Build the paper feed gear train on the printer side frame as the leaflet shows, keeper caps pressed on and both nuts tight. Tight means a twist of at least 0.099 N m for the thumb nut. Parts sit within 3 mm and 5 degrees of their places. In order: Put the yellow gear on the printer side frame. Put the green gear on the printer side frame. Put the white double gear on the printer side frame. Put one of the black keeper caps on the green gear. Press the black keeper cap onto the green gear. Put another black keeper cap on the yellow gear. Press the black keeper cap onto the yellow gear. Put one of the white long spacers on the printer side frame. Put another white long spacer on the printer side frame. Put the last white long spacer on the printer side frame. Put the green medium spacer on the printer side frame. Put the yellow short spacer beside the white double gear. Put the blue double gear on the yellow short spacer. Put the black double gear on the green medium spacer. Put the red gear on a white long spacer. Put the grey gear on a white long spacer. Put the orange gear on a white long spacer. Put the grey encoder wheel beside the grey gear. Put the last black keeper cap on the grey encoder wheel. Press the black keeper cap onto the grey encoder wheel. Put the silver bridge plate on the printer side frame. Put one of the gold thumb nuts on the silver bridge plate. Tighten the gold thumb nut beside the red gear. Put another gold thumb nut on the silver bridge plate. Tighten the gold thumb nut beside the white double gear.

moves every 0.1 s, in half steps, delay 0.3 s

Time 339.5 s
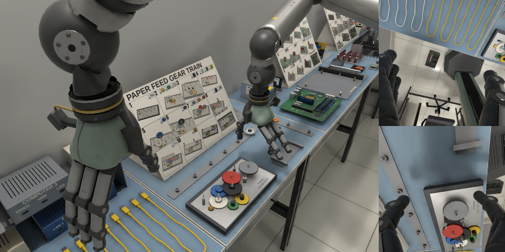C533 R543629426501600498566498424095t500441646i523602629m500554647r477602629e590525473 L469573319500600500549500587126t500576645i523426647m500426647r477426647e520475265

R539498574500518500500t500508500m500489489
R541496576500518500500t500509500m500489487e575502519
R543498580500520500500t500509496m500490490
R543500581500520498500t500509493m500496494
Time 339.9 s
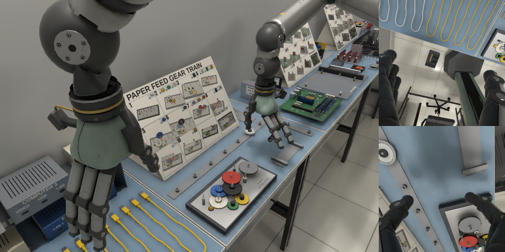C533 R551629441501600498555498417073t500448645i523602629m500539641r477602629e606527479 L469573319500600500549500587126t500576645i523426647m500426647r477426647e520475265

R543504578500520498500t500509490m500497498
R543504578500520500500t500509488m500498499
R545504577502520500500t500510490m500498500
R543504576502518500500t500507497m500497499
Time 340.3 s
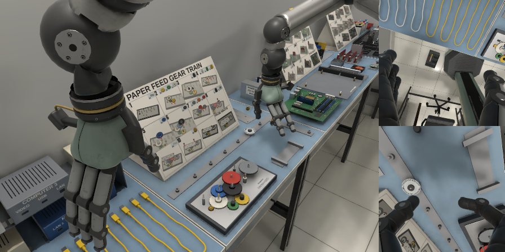C533 R559629456501600497544497410055t500458641i523602629m500530631r477602629e619528481 L469573319500600500549500587126t500576645i523426647m500426647r477426647e520475265

R541506574500516500500t500503503i500496503m500489497r500497503
R540508572500514500500t500497502i500501500m500499500r500501500
R538514564t500500498m500502501e530506496
R533524554502504500500t500502496r500501499
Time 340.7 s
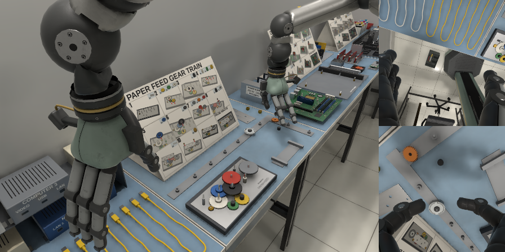C533 R568631473500600497531497405042t500468631i523602629m500528630r477602629e634532482 L469573319500600500549500587126t500576645i523426647m500426647r477426647e520475265

R525532543
R517542523r500501499e498520500
R509544509e492520502
R504540504r500503497e490520503
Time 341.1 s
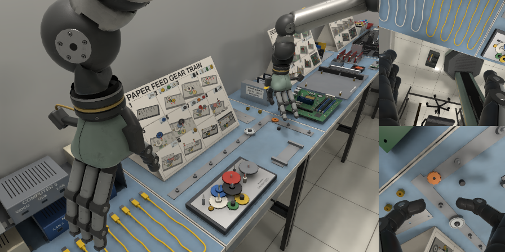C533 R576636487500600497526497403041t500469630i523603629m500528631r477601631e643535481 L469573319500600500549500587126t500576645i523426647m500426647r477426647e520475265

R502528502e490514503
R502518500500500500500e492512500
R502508498e494508500
hold
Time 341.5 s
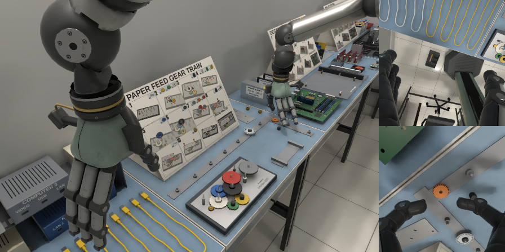C533 R577644489501600497526497403041t500470629i523603629m500528631r477601631e642539481 L469573319500600500549500587126t500576645i523426647m500426647r477426647e520475266

hold
hold
hold
hold
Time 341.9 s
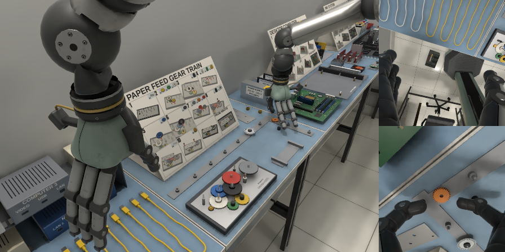C533 R577646489501600497526497403041t500470629i523603629m500528631r477601631e641540481 L469573319500600500549500587126t500576645i523426647m500426647r477426647e520475266

hold
hold
R500498496
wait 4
R502500498
R502502498
R502504498
R502506498
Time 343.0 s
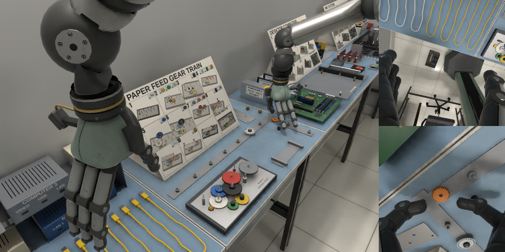C533 R577646489501600497526497403041t500470629i523603629m500528631r477601631e641540481 L469573319500600500549500587126t500576645i523426647m500426647r477426647e520475266

R502508498
R500510498
R500510498
R502508500
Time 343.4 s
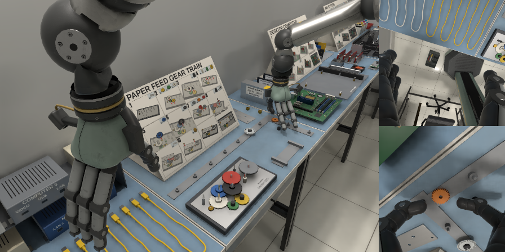C533 R577648489501600497526497403041t500470629i523603629m500528631r477601631e641541481 L469573319500600500549500587126t500576645i523426647m500426647r477426647e520475266

R502506500
R502506498
hold
R500500498
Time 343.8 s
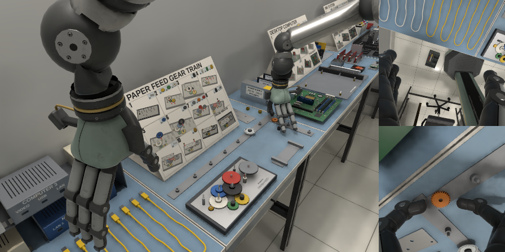C533 R577650489501600497526497403041t500470629i523603629m500528631r477601631e640541482 L469573319500600500549500587126t500576645i523426647m500426647r477426647e520475266

hold
hold
Rt500502500m500498500r500502498
Rt500506500m500495500
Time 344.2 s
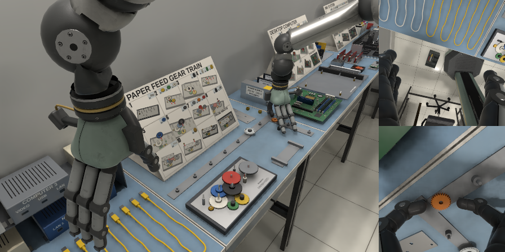C533 R577651489501600497526497403041t500470629i523603629m500528631r477601631e640542482 L469573319500600500549500587126t500576645i523426647m500426647r477426647e520475266

R500500498
Rm500495500
Rt500503500m500495500
Rt500502500m500495500
Rt500503500m500495500
Rt500503500m500495500
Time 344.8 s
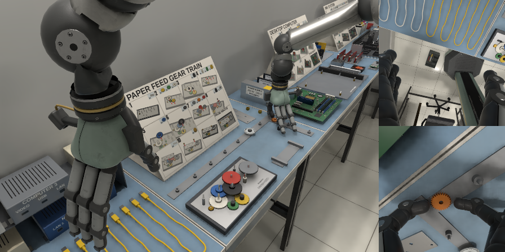C533 R577651489501600497526497403031t500475629i523603629m500523631r477600631e640542482 L469573319500600500549500587126t500576645i523426647m500426647r477426647e520475266

Rt500504500m500495500
Rt500504500m500495500
Rt500500499m500498499
Rt500502498i500496503m500496498r500500499
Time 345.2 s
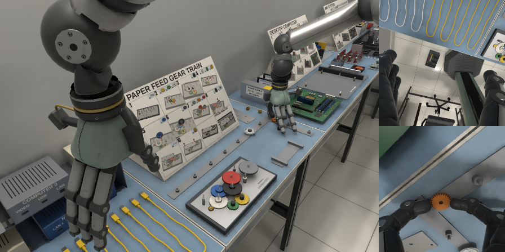C533 R577651489501600497526497403022t500477629i523603629m500517631r477600631e640542482 L469573319500600500549500587126t500576645i523426647m500426647r477426647e520475266

Ri500494505m500495497r500497503
Rt500504498i500494505m500494497r500495504
Ri500494505r500495503
Ri500494505r500496503
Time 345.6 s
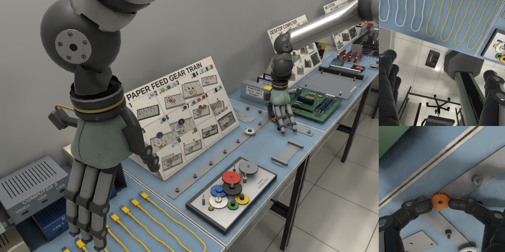C533 R577651489500600497526497403021t500478629i523602629m500516631r477600632e640542482 L469573319500600500549500587126t500576645i523426647m500426647r477426647e520475266

Ri500493505r500495504
Ri500493504r500493504
Ri500493504r500496503
Ri500493504r500499501
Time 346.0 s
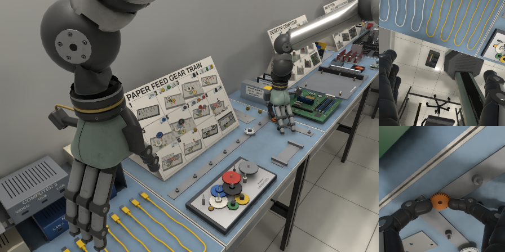C533 R577651489501600497526497403020t500478629i523595635m500516631r477593637e640542482 L469573319500600500549500587126t500576645i523426647m500426647r477426647e520475266

Rr500497501
Ri500495503r500501499
R502498498
R502496498r500497502
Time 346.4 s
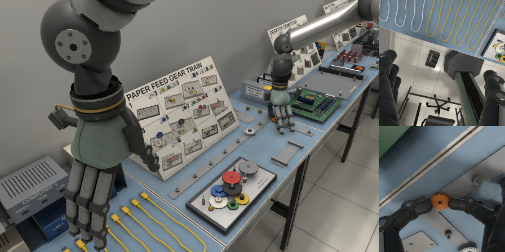C533 R577651489501600496526496403020t500478629i523587640m500516631r477590639e640542482 L469573319500600500549500587126t500576645i523426647m500426647r477426647e520475266

R502492500
R502490500
R500486498
R500484498
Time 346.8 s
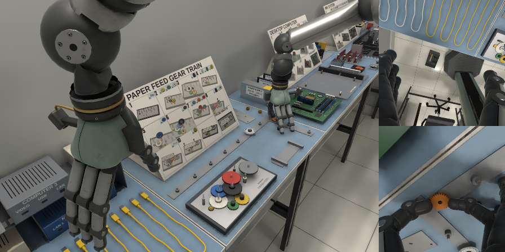C533 R577651488501600496526496403020t500478629i523585641m500516631r477588640e640542482 L469573319500600500549500587126t500576645i523426647m500426647r477426647e520475266

R502482498
R502482498
R502482498
R502484498
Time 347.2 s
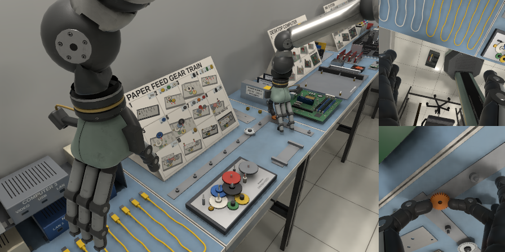C533 R577648489501600497526497403020t500478629i523583643m500516631r477585642e641541482 L469573319500600500549500587126t500576645i523426647m500426647r477426647e520475266

R500488498
R500492498
hold
hold
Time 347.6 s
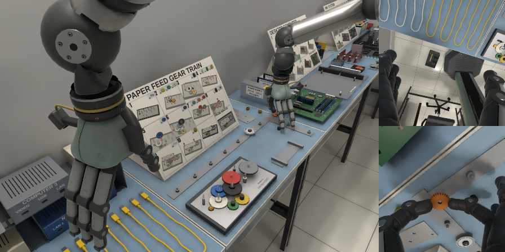C533 R577645489500600497526497403020t500478629i523583643m500516631r477585642e642541481 L469573319500600500549500587126t500576645i523426647m500426647r477426647e520475266

hold
R500492498
R500486496
R498478494
R498470492
